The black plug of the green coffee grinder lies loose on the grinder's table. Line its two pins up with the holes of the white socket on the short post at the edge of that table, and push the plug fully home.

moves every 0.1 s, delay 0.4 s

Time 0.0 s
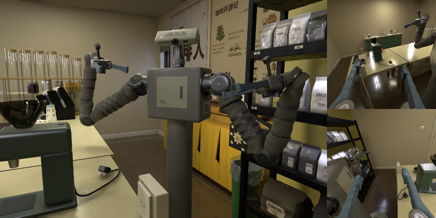C508 R441489510565523428425504434124e387557562 L559513447402518489494526596124e610581473

hold
R501504497502500499500
R502510492505501499494
R503519485510502498500
R504528478515503497488
R505535473519504496500
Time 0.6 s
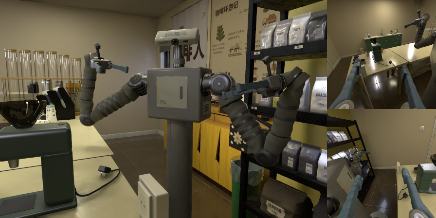C508 R441489510565523428425504434124e387557562 L559513447402518489494526596124e610581473

R506540471521505496495e500501507
R506541471521506497500e498498505
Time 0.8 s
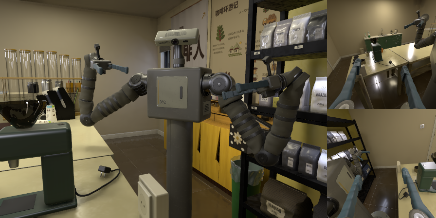C508 R441492508565526428425508435118e388557563 L559513447402518489494526596124e610581473

R505542471521508499495e496494503
R504542471521509500500
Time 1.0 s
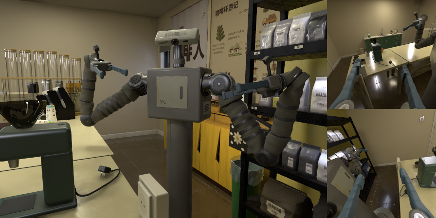C508 R442497504564532430424517437112e388558565 L559513447402518489494526596124e610581473

R504542472521510501494
R503542473520511502500
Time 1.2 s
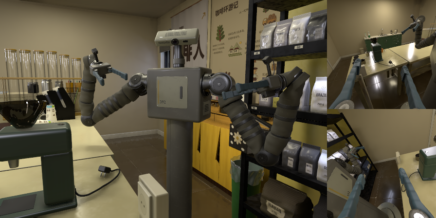C508 R443504499563539433423526442107e388558566 L559513447402518489494526596124e610581473

R502542474520512503495
R501542475519514504500e492485488
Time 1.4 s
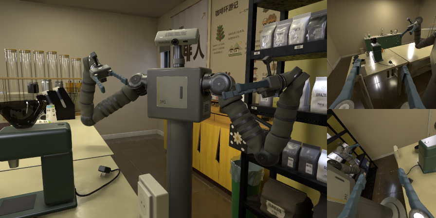C508 R444512494560547436420533449102e387556566 L559513447402518489494526596124e610581473

R501542476518515505494e493486483
R501541478516515507500e495487480
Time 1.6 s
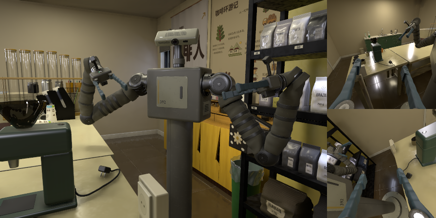C508 R445521488555557440417539461092e386554566 L559513447402518489494526596124e610581473

R500541479515516508495
R500540480514517509500
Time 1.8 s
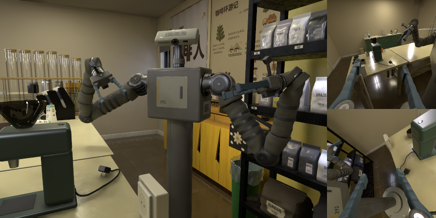C508 R445528484549566443413541472086e384551564 L559513447402518489494526596124e611581473

R499540481513517509494
R498539482511518510500
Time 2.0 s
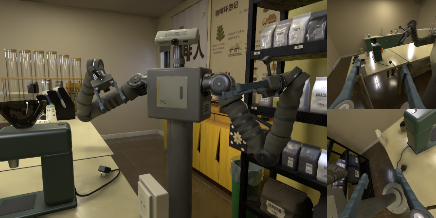C508 R446535480542573446410540483081e383549561 L559513447402518489494526596124e611581473

R498539483510518511495
R497539485508518512500e499482472
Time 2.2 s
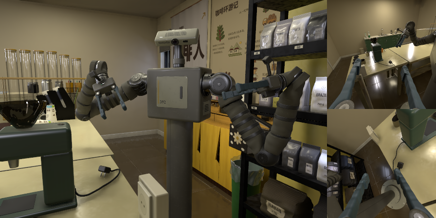C508 R446542476533579448407536496075e383547557 L559513447402519489494526596124e611581473

R497538486507518512494e497476473
R496537488505518513500e498473473
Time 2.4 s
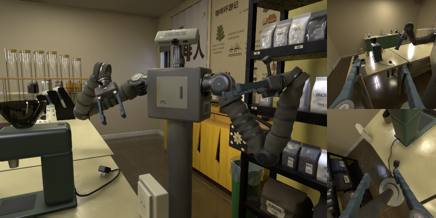C508 R446547474525583451405532505074e382545553 L559513447402518489494526596124e611581473

R497536489504518513500e498468470
R497533492502516512500e498460470
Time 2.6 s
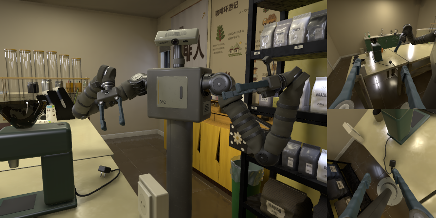C508 R445554471514587453404525516069e382542548 L559513447402519489494526596124e611581473

R497528494501514511500e498452472
R496522496500510509500e499454476
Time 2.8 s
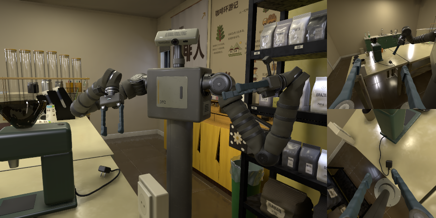C508 R445560469503589455405517528063e382538543 L559513447402519489494526596124e611581473

R497517497500508507500e502462479
R498511499e502475486
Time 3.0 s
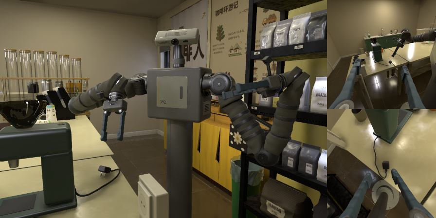C508 R444566467491590457408509537063e382532538 L559513447402519489494526596124e611581473

R499506500e501486493
Re500495498
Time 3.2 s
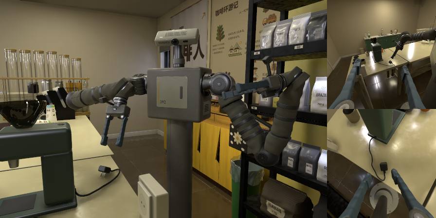C508 R443571466481589458411502545063e381523533 L559513447402518489494526596124e611581473

hold
hold
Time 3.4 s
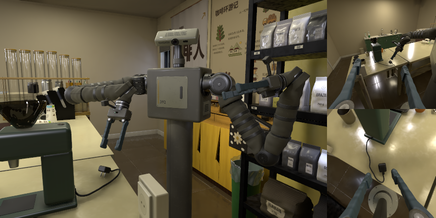C508 R443573466478588458412500547063e382518530 L559513447402518489494526596124e611581473

R499507499500500500486e500500500
R498514497e500499499
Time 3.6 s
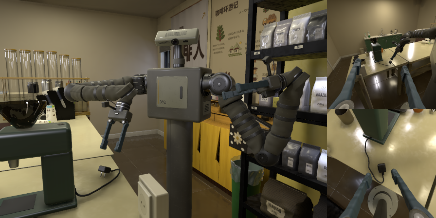C508 R443573466478588458412500548063e382517529 L559513447402518489494526596124e610581473

R497525495e501498498
R497532494e501496496
R497536494e502494495
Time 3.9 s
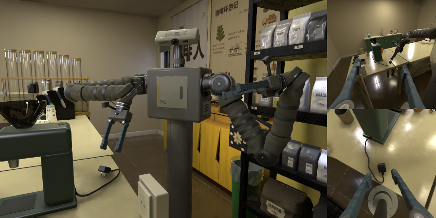C508 R443574466478588459412500547063e382517530 L559513447402518489494526596124e610581473

R497535494e503493493
R497531494e503493493
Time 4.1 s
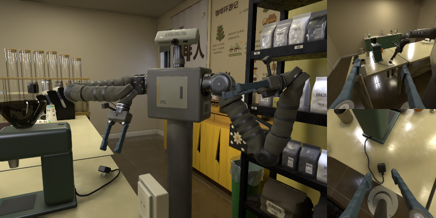C508 R443576465478588459412500548063e382516529 L559513447402518489494526596124e610581473

R497526495e503494493
R498520496e503495494
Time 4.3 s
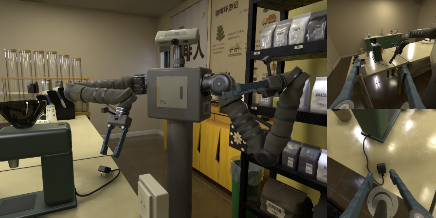C508 R442582464477588459412500548049e382515528 L559513447402518489494526596124e610581473

R499514498e502497495
R499508498e501498497
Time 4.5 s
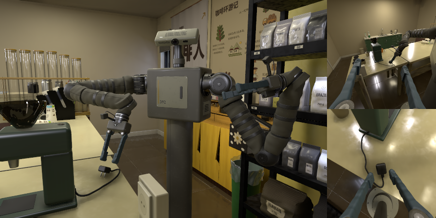C508 R441588463477588459412500548049e383514527 L559513447402518489494526596124e610581473

hold
hold
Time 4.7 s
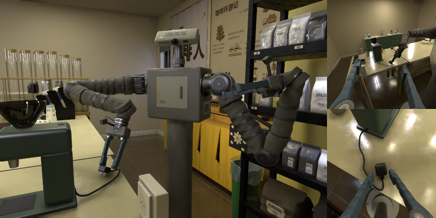C508 R441592462477588459412500548049e384513526 L559513447402518489494526596124e610581473

R500500500500500500460
R500500500500500500460
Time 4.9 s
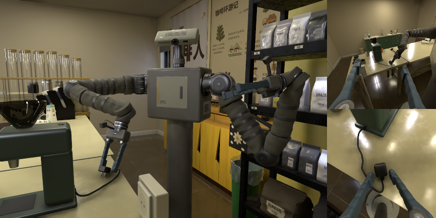C508 R441595462478588459412500548049e384513525 L559513447402518489494526596124e610581473

R500500500500500500460
hold
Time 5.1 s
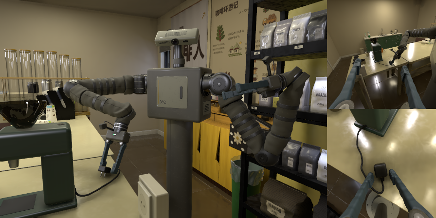C508 R441595462478588458412500548049e384513525 L559513447402518489494526596124e610581473

hold
R500500501500500500465
hold
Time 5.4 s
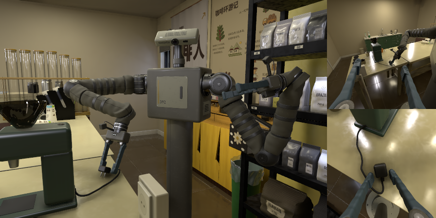C508 R441595461478588458412500548048e384513525 L559513447402518489494526596124e610581473

hold
R500500500
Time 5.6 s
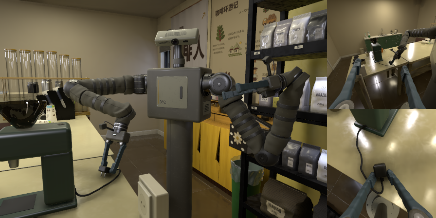C508 R441595461478588458412500547035e384513525 L559513447402518489494526596124e610581473

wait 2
R502490499
R505480497500499500500 L498500499500500500492
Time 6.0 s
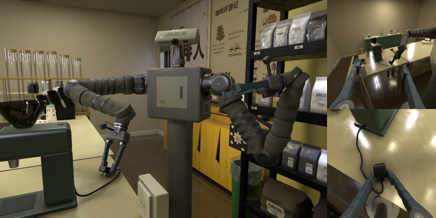C508 R441595462478588458412500548035e384513525 L559513447402518489494526596124e610581473

R510469494497494500500 L491502497500501499500
R514466491495487499500 L480504494500502498485
R518466488493482499500 L466507489500503496500
R520469487491479499500 L454510485500505495478
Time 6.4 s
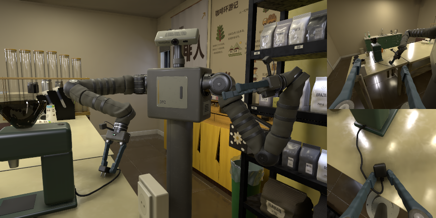C508 R441594462478588458412500547035e384511525 L559513447402518489494526596124e610581473

R521473485491478499500 L445513482500507493500e489495479
R522476485491478498500 L440514481500508491493e489491473
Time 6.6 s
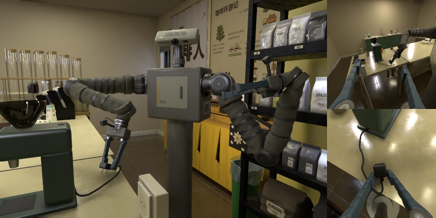C508 R443589460479588456410501544035e384509525 L557513446402519490495526597124e610581473

R522478485491478498500 L438515482499509489500e491485467
R522480485491478498500 L438516482499511488493e492479462
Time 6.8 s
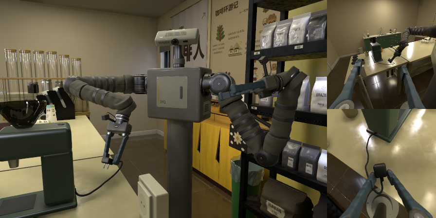C508 R446583458485586451406503534035e383507527 L551514444403521492498526597103e609581471

R522482486490478498500 L439518484499512486500e491473458
R521483485490478498500 L440519484499514485493e488468454
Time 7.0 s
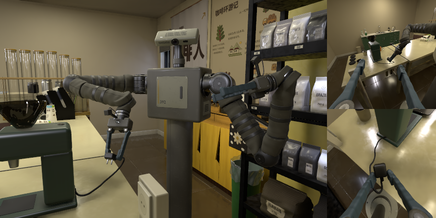C508 R450578455494583444402505518035e382506529 L539517440404527498505525597095e607580466

R521484485491478498500 L443519486499514484500e484464453
R521485485491478498500 L446519488499515484493e479463454
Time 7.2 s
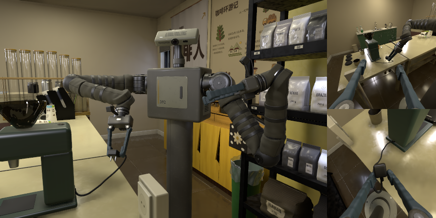C508 R453575453500580441401506509035e381506531 L531519438405532502511525596090e605576460

R521486485491478498500 L451519490499515484500e474463457
R521488486491478498500 L455519492499515483493
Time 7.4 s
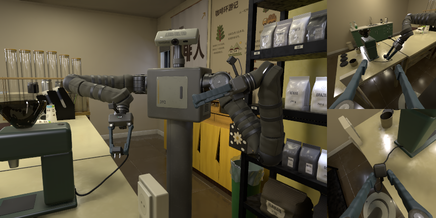C508 R457572451508577437400507495035e380506533 L520522435409540510521524595083e604571452

R520489486491478498500e499497503 L458519494499515483500
R519490487491478498500e500494501 L461520495499515483493
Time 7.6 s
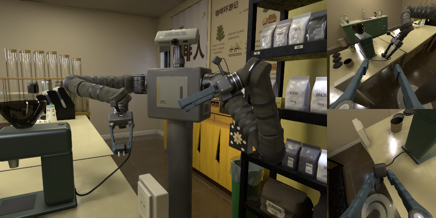C508 R461569448517574435402507482035e379506535 L511526433414548518532522592076e600565444

R517491487491478498500 L464521498499514484500
R516492488491479498500 L467521500499514485500
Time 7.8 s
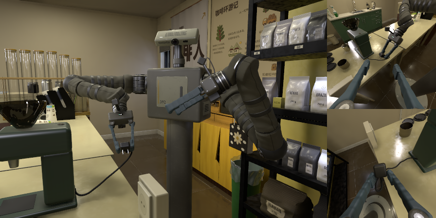C508 R465566445529569434406507466035e379507536 L500530431423558527545518588067e596558437

R513494490492481499500 L472521502500512487500
R510496493493484499500 L477519504500511489500
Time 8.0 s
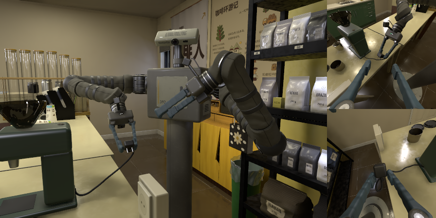C508 R468565443535567435410506457035e379506536 L495532431430564532552514584062e590552431

R506498495495488499500 L483518506500507492500
R503500497497492499500 L487515506499504495500
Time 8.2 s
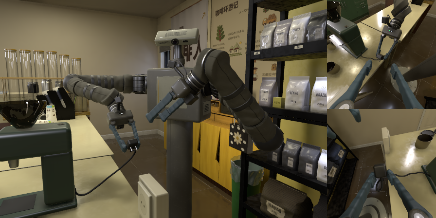C508 R471564441544563437416504446035e379504535 L489536430440570538560509579060e583546427

R501500498498495499500 L492510505
hold
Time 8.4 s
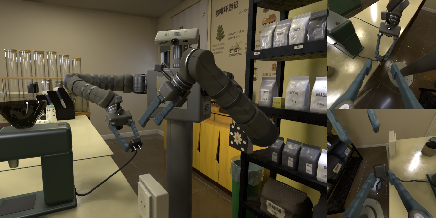C508 R473563439552560439423502436035e380502534 L484540431449575542567504574060e578542424

hold
hold
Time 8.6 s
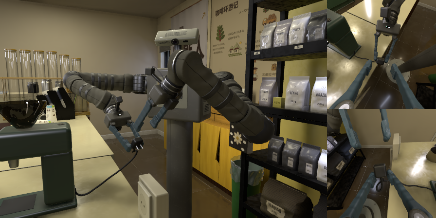C508 R474563438557558441428500430035e380500533 L481543432455577545570500571060e575541423

hold
L497505503500500500492
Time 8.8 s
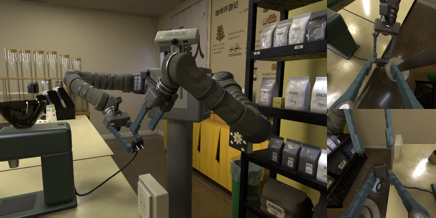C508 R474563438558557442430500429035e380499533 L480544433456578544571500571060e574541423

L493511506e494511504
L489519511
